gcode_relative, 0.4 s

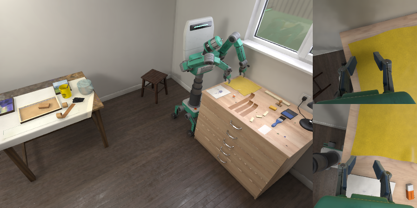R 349 150 961, -1 34 -94, 100 3 0, 47. L 338 429 959, -2 34 -94, 100 3 -1, 46. Base. Camera 1621 -1611 2310, -65 38 -66, 50 87 1

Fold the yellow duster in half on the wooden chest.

T1 G91 G1 X-15.4 Y18.3 Z-33.2 A0.0 B0.0 C1.2 S46.9
T2 G91 G1 X-18.4 Y20.7 Z-32.0 A0.0 B0.0 C1.2 S46.1
